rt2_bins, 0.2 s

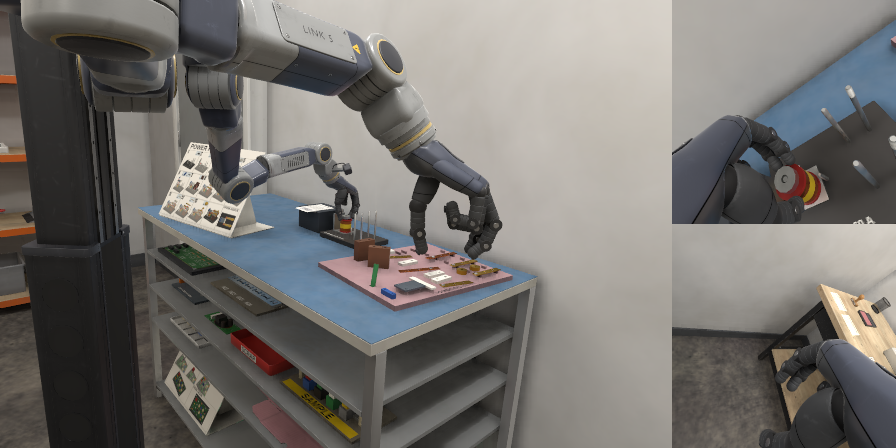R 492 -240 257, 1 0 -100, 100 0 1, 49, tips 15 14 125, 24 79 126, 6 78 125, -10 40 66, -21 40 60. L 383 660 78, 1 0 -100, -72 -69 -1, 33, tips 15 -23 124, 24 -71 126, 6 -73 125, -9 -41 61, -21 -39 55. Base. Camera 344 -817 428, 0 97 -25, 100 0 4

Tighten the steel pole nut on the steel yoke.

0 128 128 128 128 128 128 124 128 128 128 128 128 128 128 128 128 128 128 128 128 128 128 128 128 128 128 129 202 164 128 128 128 128 128 128 128 128 128 128 128 128 128 128 129 128 128 128
